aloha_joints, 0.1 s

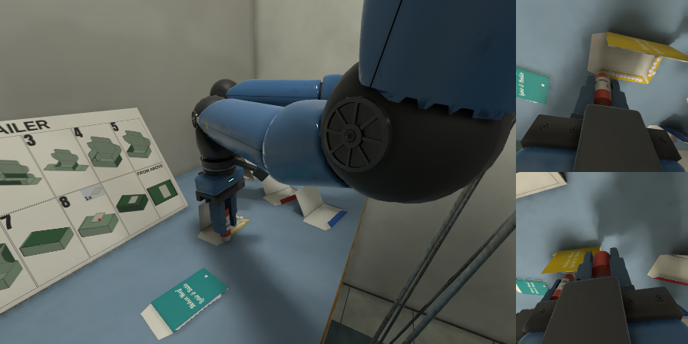R joints -19 20 71 6 -89 14, 533 -40 73, 0 10 -99, 7 -99 -10, 26. L joints -22 6 86 2 -90 27, 444 59 43, 1 -3 -100, 9 -100 3, 24. Torso joints 746. Base. Camera 131 363 321, 55 -75 -35, -81 -59 -2
[-0.389, 0.103, 1.495, 0.028, -1.576, 0.478, 0.26, -0.325, 0.356, 1.239, 0.097, -1.561, 0.251, 0.28, 0.746, 0.000, 0.000, 0.000]

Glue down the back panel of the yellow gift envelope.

[-0.387, 0.105, 1.472, 0.033, -1.560, 0.475, 0.00, -0.339, 0.280, 1.351, 0.100, -1.607, 0.277, 0.00, 0.746, 0.000, 0.000, 0.000]
